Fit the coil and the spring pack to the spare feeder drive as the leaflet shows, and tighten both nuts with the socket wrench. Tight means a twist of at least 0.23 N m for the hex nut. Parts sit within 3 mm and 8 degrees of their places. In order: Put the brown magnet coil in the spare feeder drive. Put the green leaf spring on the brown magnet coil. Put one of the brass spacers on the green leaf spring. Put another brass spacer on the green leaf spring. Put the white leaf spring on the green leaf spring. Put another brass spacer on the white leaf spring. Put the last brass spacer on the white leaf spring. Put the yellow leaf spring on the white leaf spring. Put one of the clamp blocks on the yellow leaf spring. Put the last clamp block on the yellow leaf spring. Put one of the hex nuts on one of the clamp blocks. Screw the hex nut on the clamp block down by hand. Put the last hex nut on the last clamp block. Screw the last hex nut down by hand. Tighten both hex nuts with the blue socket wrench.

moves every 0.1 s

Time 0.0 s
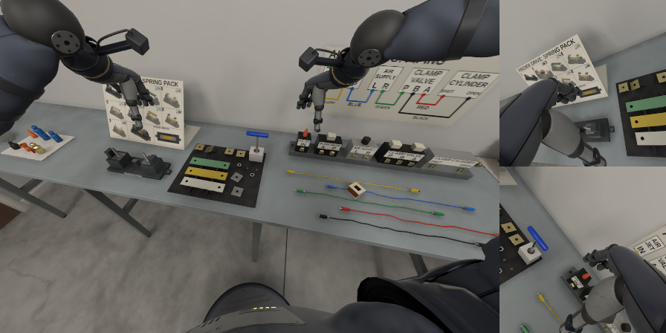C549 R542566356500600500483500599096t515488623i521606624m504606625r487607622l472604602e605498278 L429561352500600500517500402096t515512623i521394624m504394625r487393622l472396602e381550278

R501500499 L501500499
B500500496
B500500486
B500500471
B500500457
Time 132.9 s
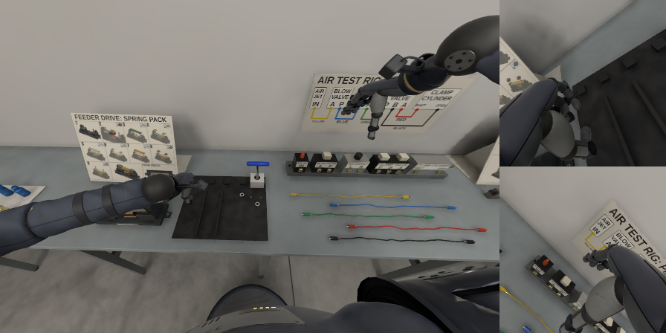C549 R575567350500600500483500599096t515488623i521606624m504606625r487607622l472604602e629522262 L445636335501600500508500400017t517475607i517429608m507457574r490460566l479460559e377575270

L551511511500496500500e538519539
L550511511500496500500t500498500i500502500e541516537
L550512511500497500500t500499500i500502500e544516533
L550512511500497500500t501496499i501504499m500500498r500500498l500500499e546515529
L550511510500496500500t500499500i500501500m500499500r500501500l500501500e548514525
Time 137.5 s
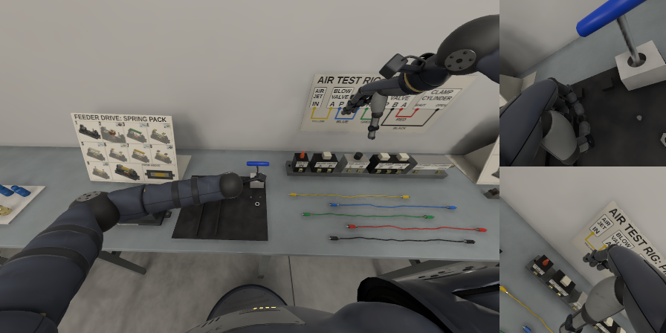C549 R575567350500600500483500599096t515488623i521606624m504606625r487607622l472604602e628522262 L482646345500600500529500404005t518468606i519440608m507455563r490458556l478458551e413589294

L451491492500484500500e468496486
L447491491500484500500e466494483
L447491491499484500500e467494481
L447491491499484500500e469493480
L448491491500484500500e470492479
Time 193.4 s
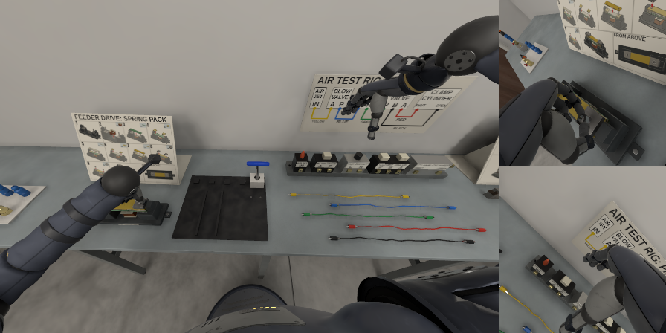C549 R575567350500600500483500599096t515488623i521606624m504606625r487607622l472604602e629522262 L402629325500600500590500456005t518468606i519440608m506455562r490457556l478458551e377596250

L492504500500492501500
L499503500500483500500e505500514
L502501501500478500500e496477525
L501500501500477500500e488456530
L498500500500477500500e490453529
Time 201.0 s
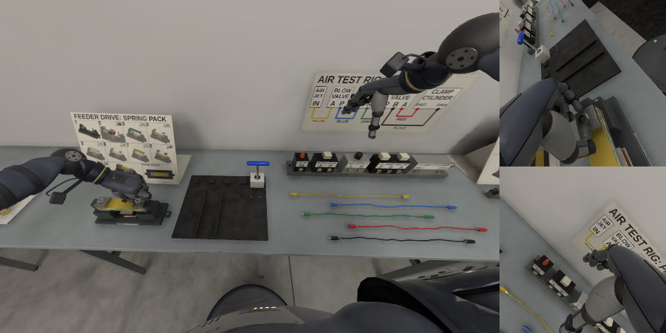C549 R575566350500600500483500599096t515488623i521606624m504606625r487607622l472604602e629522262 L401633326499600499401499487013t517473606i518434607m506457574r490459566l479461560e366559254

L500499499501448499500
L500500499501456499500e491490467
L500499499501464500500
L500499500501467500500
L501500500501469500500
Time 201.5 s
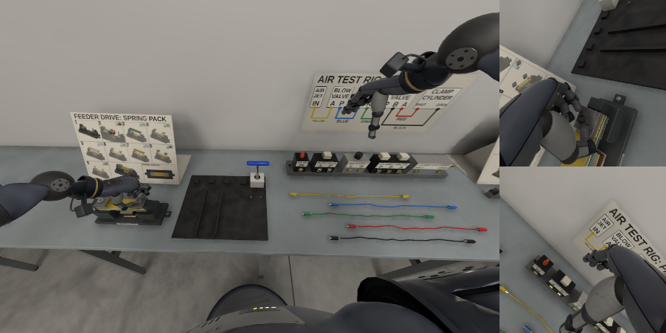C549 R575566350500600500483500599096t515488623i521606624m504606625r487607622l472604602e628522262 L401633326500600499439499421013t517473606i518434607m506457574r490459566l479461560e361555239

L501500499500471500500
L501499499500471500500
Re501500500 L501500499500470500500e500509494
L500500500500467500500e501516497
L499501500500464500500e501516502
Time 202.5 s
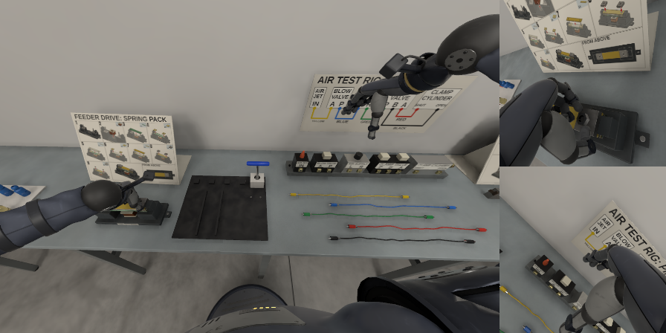C549 R575566350500600500483500599096t515488623i521606624m504606625r487607622l472604602e629522262 L401633325501600501570500429013t517473606i518434607m506457574r490459566l479461560e364566249

L501500500499461501500
L500500500499473501500i500505500
L500501499499487501500i501505500
L500501499499496500500t501502500i501505500
Li500501500
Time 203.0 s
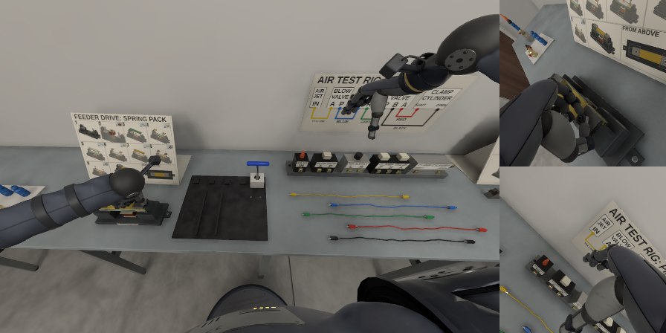C549 R575566350500600500483500599096t515488623i521606624m504606625r487607622l472604602e629522262 L401633325500600501593501464006t517469607i518439608m506457574r490459566l479461560e369570259

Lt500499499i500502498m500500499l500500499
L501500500499505500500t500496498i500504497m500500497r500500497l500500497
L501500500500514500500t500495498i501505497l501500497
L500499500500526500500m500500497r500500497
L500499500500540500500t500495498i501507497m500500497r500500497l501499498
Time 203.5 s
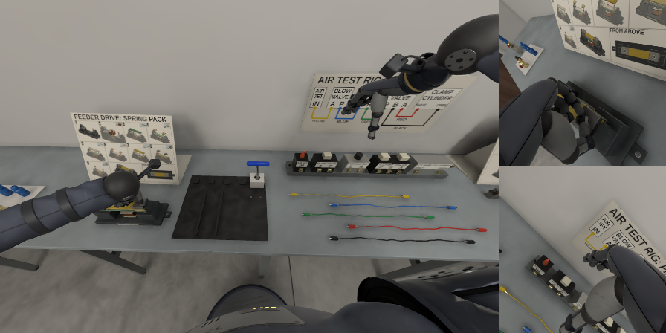C549 R575566350500600500483500599096t515488623i521606624m504606625r487607622l472604602e629522261 L401633325500600500584500446005t518468606i518440608m506457571r490459563l479461557e367569254

L500499500501549500500m500500497l501500498e486482461
L500500500501552500500m500500497r500500497l500500498
L500500500501550500500m500500497r500500497l500500498
L500500500500546500500e494486474
L500500500500542500500m500500497r500499497l500499498e497484488
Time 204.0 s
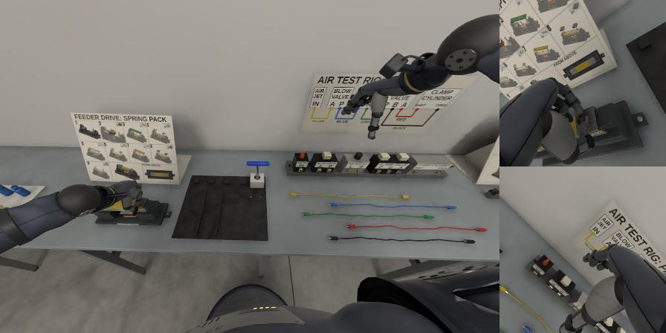C549 R575566350500600500483500599096t515488623i521606624m504606625r487607622l472604602e629522262 L401633326500600499510499400004t518468606i518440608m506456567r490460559l479460554e361561237

L500500500500537499500e498485495
L500500500501532499500
L500500501501530500500m500499498r499499499l500499499
L500500501500530500500
L500500501500531500500e501498511
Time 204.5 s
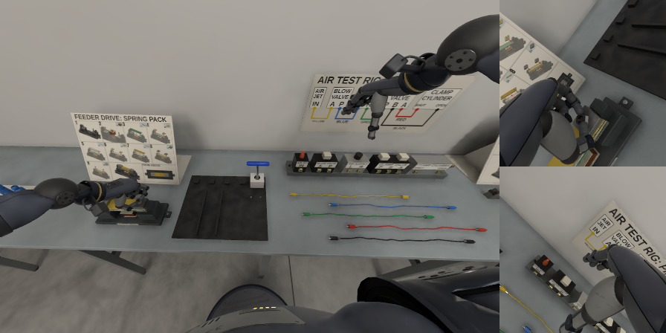C549 R575566350500600500483500599096t515488623i521606624m504606625r487607622l472604602e629522262 L401633326500600500456500410005t518468606i518440608m506456564r490458557l478459552e361557237

L500500501500531500500i501508497m500499499r500499499l500499499
L500500501501532500500
L500500501500539500500
L500501501500546500500e508505532
L501501500500550500500
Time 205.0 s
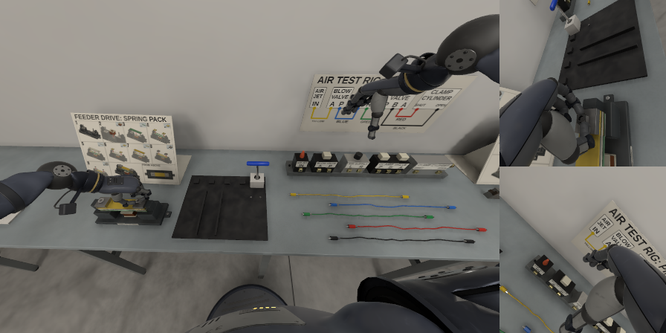C549 R575566350500600500483500599096t515488623i521606624m504606625r487607622l472604602e629522262 L401633326500600500411500455005t518468606i518440608m506455563r490457556l478458551e363558248

L501501500500552500500
L501501500499553500500e519506544
L501501500499553501500
L501501500500553501500e523501541
L501501500500553501500
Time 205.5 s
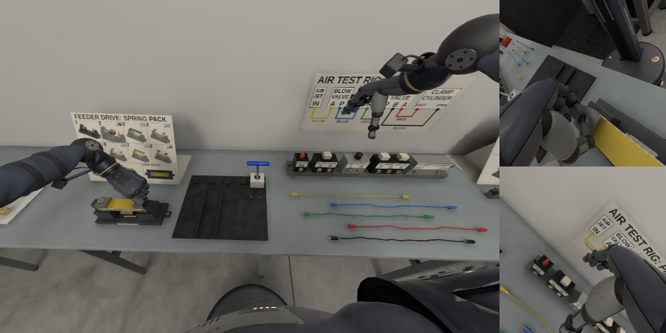C549 R575566350500600500483500599096t515488623i521606624m504606625r487607622l472604602e629522262 L402633326501600501412500547005t519468606i518440608m506455563r490457556l478458551e373561269

L501501499499553501500
L500501499499552502500t499496498i501506497e520496527
L500501500499544502500t500498499i501503499
L500500500499533501500t500501500i500499500
L500500500500519501500t500502500i500498500
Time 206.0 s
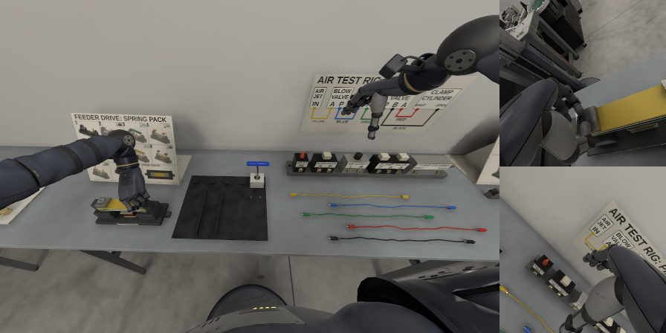C549 R575567350500600500483500599096t515488623i521606624m504606625r487607622l472604602e628522262 L402633325501600500484500599006t519468606i518439609m506455563r490457556l478458551e381560281

L500501500500508501500t499504501i499497500
Lt499505501i499496500
Lt499504500i499495500m500501504r500500503l501502502
Lt499501499m500502507r500501504l500501502
Li500498499m500501508r500502507l500501504
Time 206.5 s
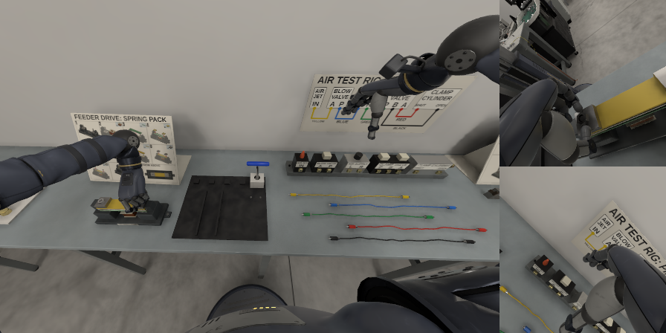C549 R575567350500600500483500599096t515488623i521606624m504606625r487607622l472604602e629522262 L402634325501600500491500600013t518473607i517434609m506455564r490458557l478459552e382560281

Li500500499m500501507l500501503
L500500500500495500500m500500505r500500504l501502505
L500500500500485500500r500500502
L499500500500473500500r500500502l501501504e494502494
L499500500500459500500l500500502
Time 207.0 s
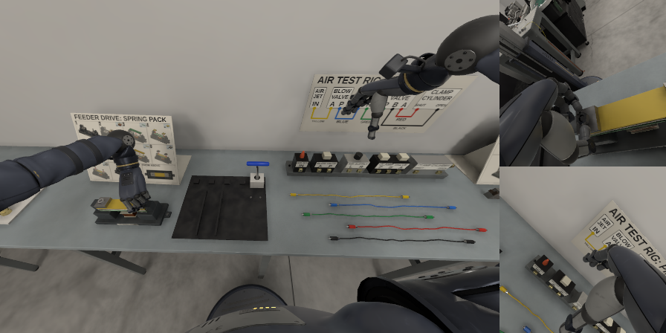C549 R575567350500600500483500599096t515488623i521606624m504606625r487607622l472604602e629522262 L402634325500600500470500595013t517473606i517433608m506457574r490459564l479461558e381560280

L499499501500450500500r500500502
L499499500500447500500e479501470
L499500500500447499500
L499499500501446499500e476497459
L499499500501446500500
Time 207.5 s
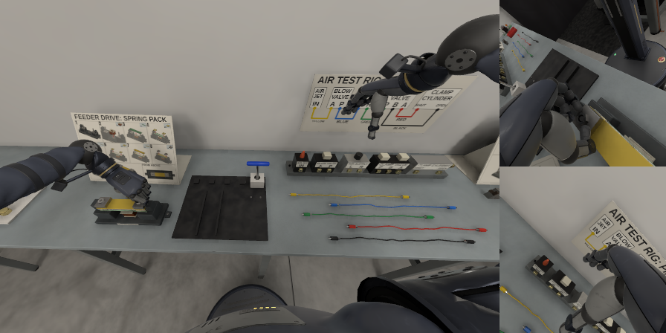C549 R575566350500600500483500599096t515488623i521606624m504606625r487607622l472604602e629522262 L402634326500600500405500530013t517473606i517433608m506457574r490459566l478461559e370561264

L499499500501446500500
L500499500501447499500e484493457
L500499499501449499500
L500500499501453500500e491488468
L500500499501460500500
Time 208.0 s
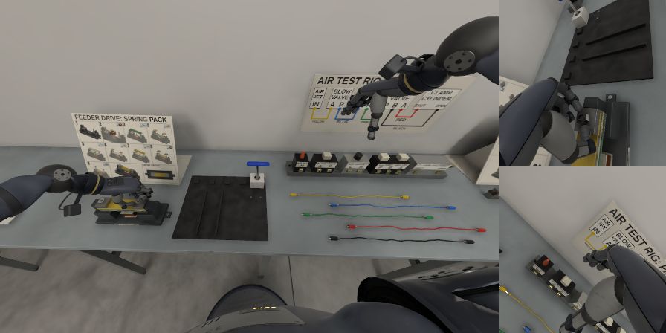C549 R575567350500600500483500599096t515488623i521606624m504606625r487607622l472604602e629522262 L401634326500600499416499446013t517473606i517433608m506457574r490459566l478461559e362557243

L501499500501467500500
L501499500501471499500
L501500499500472499500
L500500499500471500500
Re500500500 L500500500500471500500e499509493
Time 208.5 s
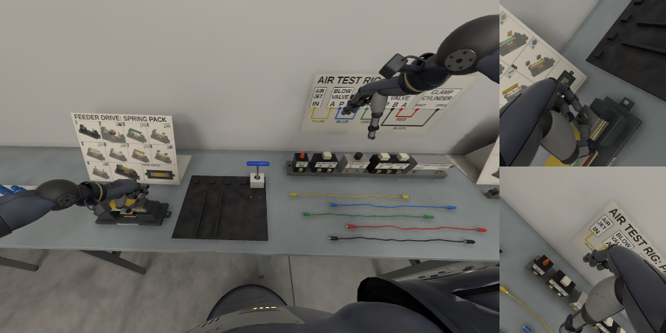C549 R575566350500600500483500599096t515488623i521606624m504606625r487607622l472604602e629522262 L401634326500600499460499408013t517473606i517433608m506457574r490459566l478461559e361555237

L500499500500471500500
Re500500500 L499500499500466500500e501516500
L500499500501460500500e503520507
L499500500500454500500
L500500501500450500500
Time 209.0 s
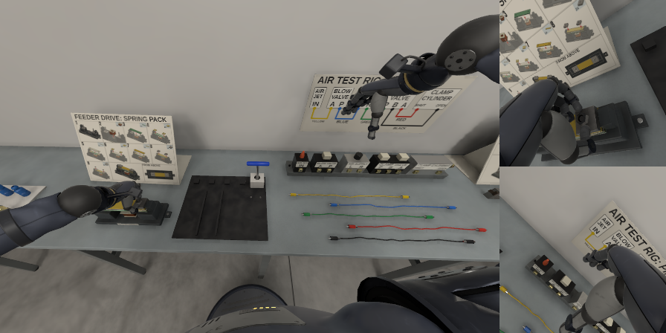C549 R575566350500600500483500599096t515488623i521606624m504606625r487607622l472604602e629522262 L401634325501600500523500403013t517473606i517433608m506457574r490459566l478461559e362563239

L500500500500447501500
L501501500499446501500
L501500500499450500500t500495500i500505500e518516544
L501500499499461500500
L500500499499474501500i501505500
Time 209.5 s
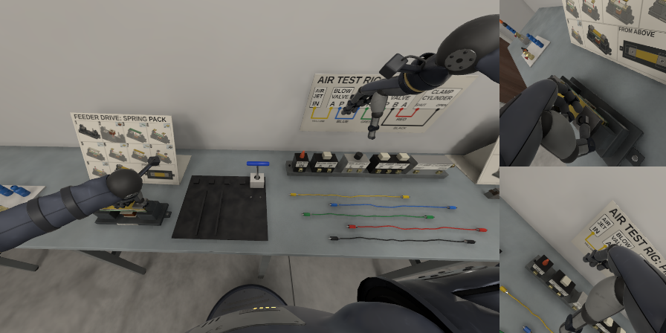C549 R575566350500600500483500599096t515488623i521606624m504606625r487607622l472604602e628522261 L401633325501600501594500465008t517469606i518436608m506457574r490459566l478461559e369572258

L500501499499487501500i501505500
Lt500504500i501505500
Lt500503500i500501500
L500500500499500500500t500499499i500502498r500500499
Lt500495498i500504497m500500497r500500497l501500497
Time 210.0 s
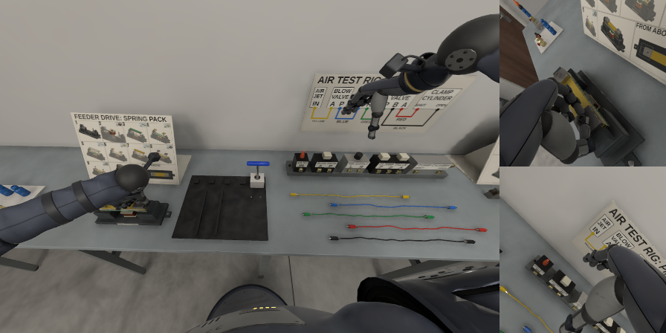C549 R575566350500600500483500599096t515488623i521606624m504606625r487607622l472604602e629522262 L401633325500600500597500477007t517471606i518440608m506457574r490459566l478461559e371573261

Lt501494498i501505497
L501500499m500500497r500500497
L501500499500501500500t501495498i501507497m500500497r500500497l501499497
L500500500500509500500m500500497
L500500500500520500500m500500497r500500497
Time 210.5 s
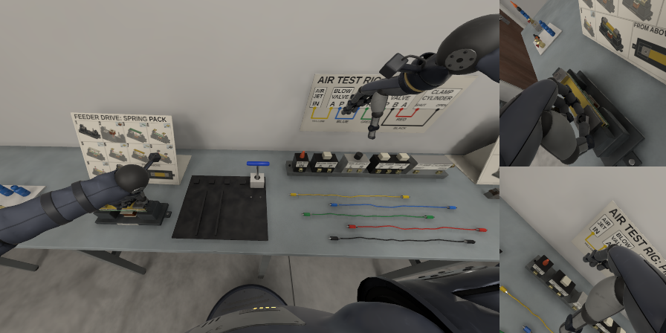C549 R575566350500600500483500599096t515488623i521606624m504606625r487607622l472604602e629522262 L401633325500600500596500472004t518468606i518440608m507456569r490459561l479460555e370573260

L500500500500533500500m500500497r500500497l500500498
L499500501500545500500e483482464
L500500501500551500500m500500497r500499497l500500498
L500500501500552500500
L500500501501551499500
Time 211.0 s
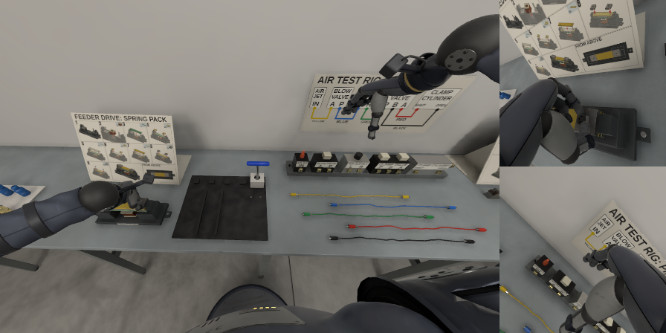C549 R575566350500600500483500599096t515488623i521606624m504606625r487607622l472604602e629522262 L401633326500600499555500416004t518468606i518440608m507456565r490459558l479460552e363565243

L500501500501549499500t499496498m500499498r499499498l500499499e494483473
L500501500500543500500e496483485
L500500500500535500500e498485495
L500500500500531499500
L500501501501530499500
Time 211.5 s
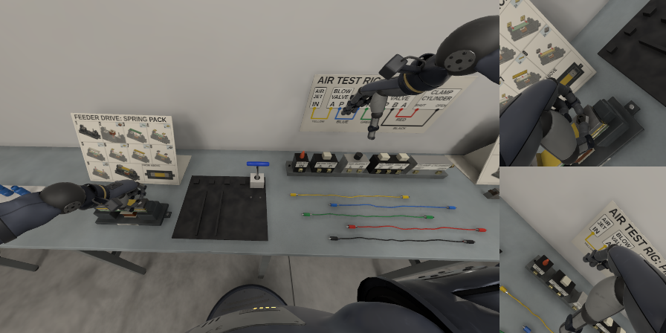C549 R575567350500600500483500599096t515488623i521606624m504606625r487607622l472604602e629522262 L401634326500600499473499404005t518467606i518440608m507455563r490458556l478459551e361558235

L500501501501529500500
L500500501500529501500
L500501501500530501500e502501514
L500501501500534500500
L500500501500539500500
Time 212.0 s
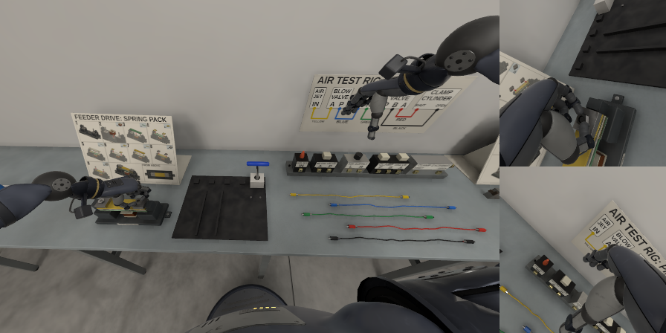C549 R575567350500600500483500599096t515488623i521606624m504606625r487607622l472604602e629522262 L401634326500600500426499433005t518468606i518440608m507455563r490458556l478459551e362558241

L500501501500544500500e507506529
L501501501500549500500
L501501500500552500500
L501501500500552500500e518506546
L501501500499552500500
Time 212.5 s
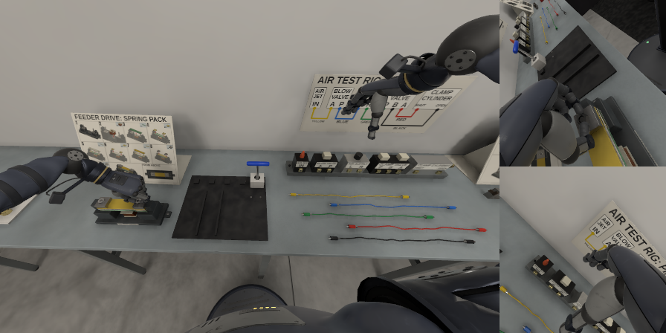C549 R575566350500600500483500599096t515488623i521606624m504606625r487607622l472604602e629522262 L402634326500600501401500515005t518468606i518440608m507455563r490458556l478459551e368562259

L501501500499553501500
L501501500499553501500e524500539
L501501500500553501500
L500501499500550501500t499497499i501505498r500499500l500499500
L500501499499540502500t499499500i500501500r500499500l500499500e514496518
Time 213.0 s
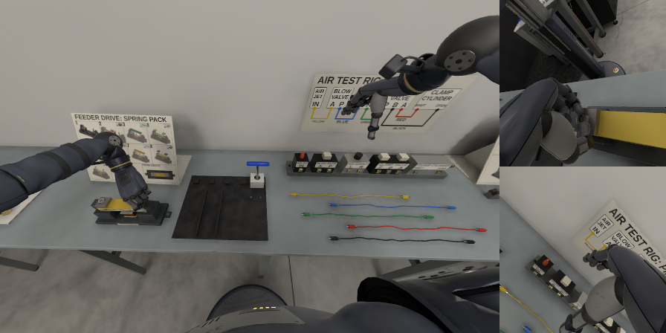C549 R575567350500600500483500599096t515488623i521606624m504606625r487607622l472604602e629522262 L402634326501600501455500589005t518468606i518440608m507455563r490458556l478459551e379562277

L500501500499528502500t500501500i500499500r500501500l500501500
L500500500499515501500t500503501i500497500r500501500l500501500
Lt500504500i500496500
Lt500505501i500496500
Lt499502500i499496500m500501502r500500502l501500501
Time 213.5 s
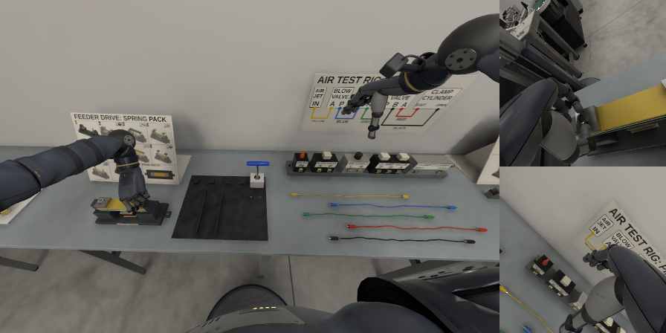C549 R575566350500600500483500599096t515488623i521606624m504606625r487607622l472604602e629522262 L402633325501600500479500598011t518472607i518436608m507455563r490458556l478459551e381561280

Lm500501506r500501504l501500503
Lt499500499m500501508l501501503
L500500500500496500500m500501507r500501506l501501506
L500500500500486500500m500500505l500501504
L499500500500474500500m500500503r500500504l500500503
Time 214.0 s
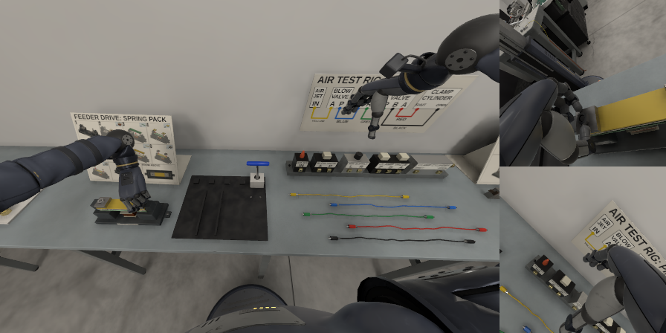C549 R575566350500600500483500599096t515488623i521606624m504606625r487607622l472604602e628522262 L402633326500600500475500597013t517473606i517433608m507457571r490460562l479460556e381561280

L499500500500461500500m500499502r500500502l500500502e487501483
L499501500500452500500r500500502
L499500501500448500500
L500500500501447500500m500500501e477499463
L500499500501446499500
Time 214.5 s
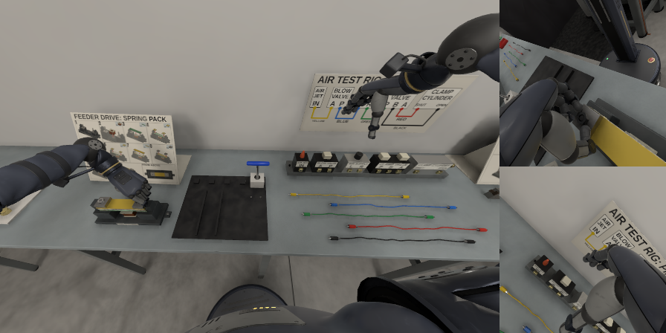C549 R575566350500600500483500599096t515488623i521606624m504606625r487607622l472604602e629522262 L402634326499600500413500549013t517473606i517433608m507456574r490460566l478461559e372562266

L499499500501446499500
L499499500501447499500e482494456
L499499499501448499500
L500499499501453500500
L500500499500457500500
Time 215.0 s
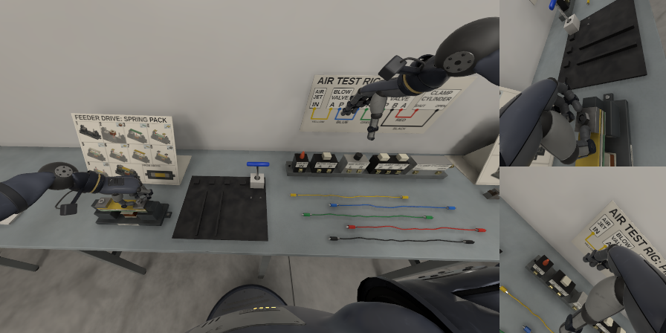C549 R575567350500600500483500599096t515488623i521606624m504606625r487607622l472604602e629522262 L401634326499600499414499449013t517473606i517433608m507457574r490460566l478461559e363560244

L500500500501462500500
L500500499501467500500
L501499499500471499500e497493488
L501499499500471499500
L500500500500470500500
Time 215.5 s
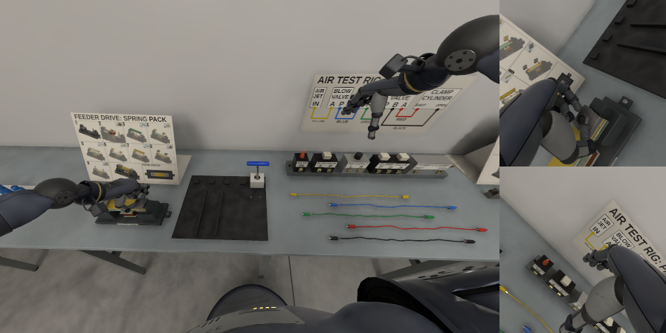C549 R575566350500600500483500599096t515488623i521606624m504606625r487607622l472604602e629522262 L401633326500600500460500409013t517473606i517433608m507457574r490460566l478461559e361556236

Re500499500 L500500499500470500500e500507496
L500500500500469500500
L499500500500465500500
L499499501501459500500
L500500500500454500500
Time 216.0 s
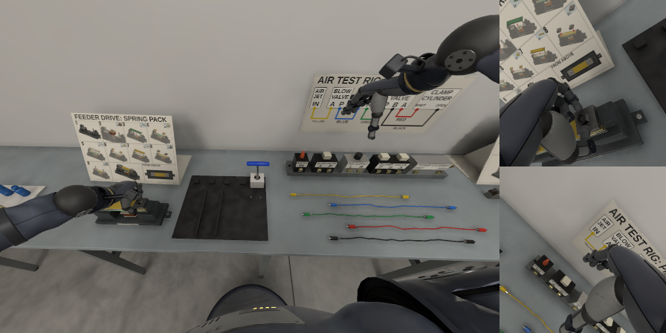C549 R575566350500600500483500599096t515488623i521606624m504606625r487607622l472604602e629522262 L401634326501600500521500402013t517473606i517433608m507457574r490460566l478461559e362560238

L501500500500450500500
L500500500500447501500e513512545
L500501500499447501500
L501500500499450500500t501495500i501505500
L501500499499460500500
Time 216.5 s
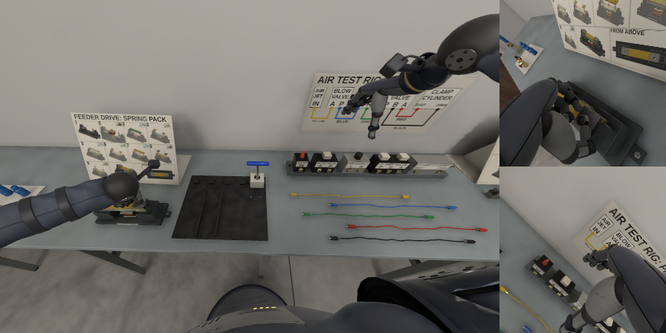C549 R575566350500600500483500599096t515488623i521606624m504606625r487607622l472604602e628522261 L401633325501600501591500460012t517472606i517434608m507457574r490460566l478461559e368567258

L501501498498472501500t500496500i501505500
L500501499498485501500t500498500i501505500
L500500500499495500500t499503500i500505500e503498506
Lt500502499i500501499
Lt500499499i500502498m500500498r500500499l500500499
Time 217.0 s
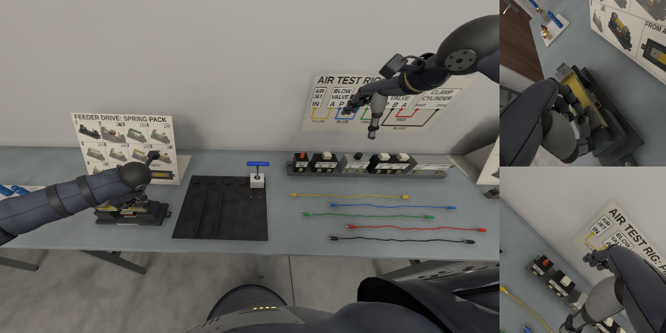C549 R575567350500600500483500599096t515488623i521606624m504606625r487607622l472604602e629522262 L401634325500600500599500485007t517470606i518440609m507457574r490460566l478461559e372569265

L501500499500504500500t501495498i501504496m500500497r500500497l501500497
L501500500500513500500i501505497m500500497
L500500500500525500500t500495498i501507497m500500497r500500497
L500499500500539500500m500500497r500500497l501500498
L499500500500548500500m500500497l500500498
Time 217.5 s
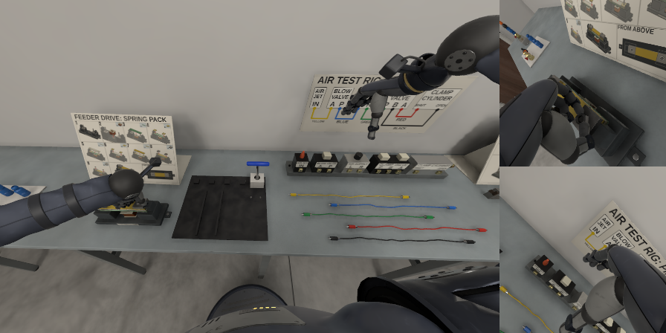C549 R575567350500600500483500599096t515488623i521606624m504606625r487607622l472604602e629522262 L401634325500600500591500459005t518468606i518440607m507456571r490460562l479460556e368566257

L500500500501552500500m500500497r500500497l500500498e483483456
L500500500501552500500m500500497r500499497l500500498
L500500501500551500500
L500500500500549500500m500500497r500499498l500499498
L500500500501542499500
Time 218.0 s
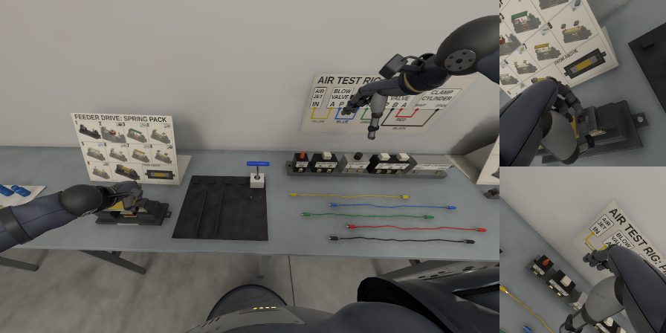C549 R575567350500600500483500599096t515488623i521606624m504606625r487607622l472604602e629522262 L401634326499600499521499402004t518467606i518439608m507456566r490459558l479460553e362560238

L500500501501534499500e498491492
L500500500500531500500m500499498r500499499l500499499
L500500501500530500500
L500500501500529500500
L500500501501529500500r499499499
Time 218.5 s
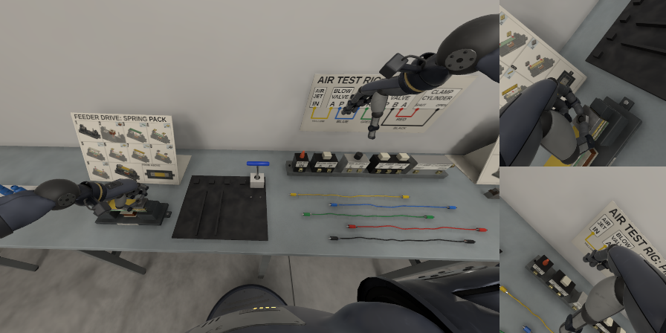C549 R575566350500600500483500599096t515488623i521606624m504606625r487607622l472604602e629522262 L401634326500600499455499411005t518467606i518440608m507455563r490458557l478459551e361556237

L500501501501530500500
L500501501500533500500
L500500501500536500500e504503521
L501501501500540500500
L501501501500546500500
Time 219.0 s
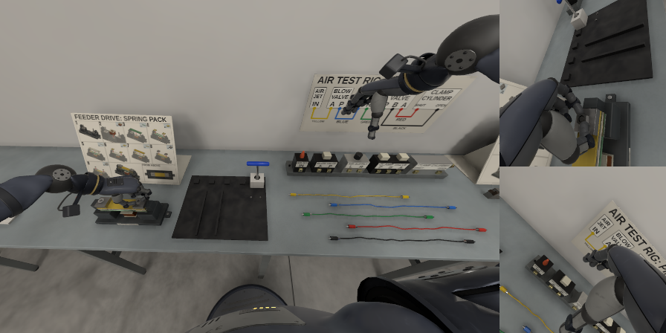C549 R575566350500600500483500599096t515488623i521606624m504606625r487607622l472604602e629522262 L401634326500600500411500455005t519468606i518440608m507455563r490458556l478459551e363559246

L501501500500551500500
L501501500499552500500e517505544
L501501500499553501500
L501501500499553501500
L501501499499553501500e524501540
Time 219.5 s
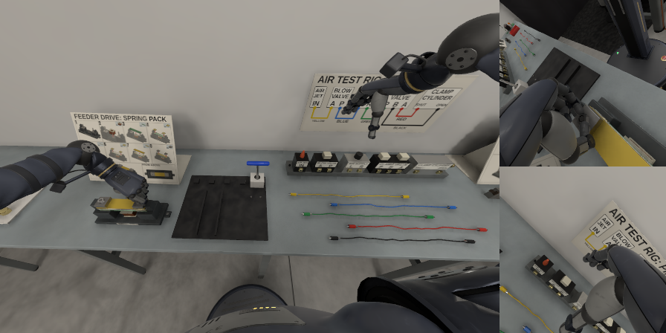C549 R575566350500600500483500599096t515488623i521606624m504606625r487607622l472604602e628522262 L402633326501600501411500546005t519468606i518440608m507455563r490458556l478459551e372562267

L501501499500553501500
L500501499499549501500t499498499i501504498
L500501499499539501500t500499500i500501500e515497520
L500501499499527501500t500501500i500499500
L500500500499513501500t500503500i500497500
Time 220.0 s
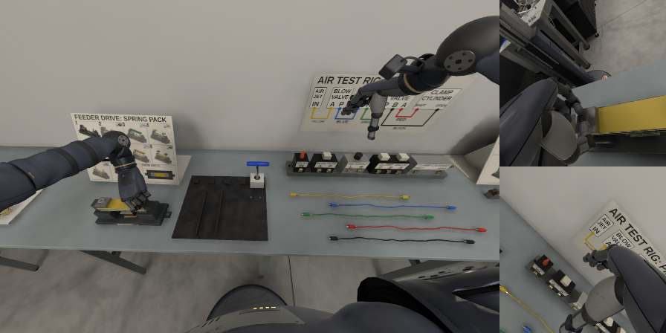C549 R575567350500600500483500599096t515488623i521606624m504606625r487607622l472604602e628522262 L402634326501600500469500595005t519468606i518439608m507455563r490458556l478459551e380561279

Lt500505501i500496500
Lt499505500i499496500
L499500499500500501500t499502500i499497500m500500502r500501501l500501501
Lm500501506r500501504l500501504
Ll500501503
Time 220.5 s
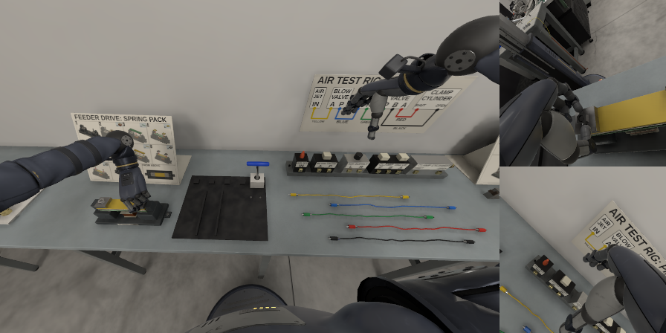C549 R575567350500600500483500599096t515488623i521606624m504606625r487607622l472604602e629522262 L402634325500600500472500596013t518473606i517434608m507456565r490459558l478459552e381561280

L500500500t499500500m500500506r500501507l501501506
Lm500500506l501501504
L500500500500495500500r500501505l501501504
L500500500500485500500
L500500500500473500500
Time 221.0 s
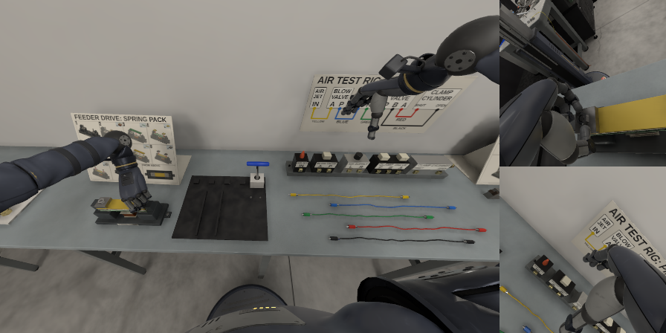C549 R575567350500600500483500599096t515488623i521606624m504606625r487607622l472604602e628522262 L402634326500600500462500593012t517473606i517434608m507456573r490460565l479461559e380561279

L499500500500460500500e486502482
L499500500500451500500
L499500501501447500500
L499500500501446499500e476497460
L499499500501446499500
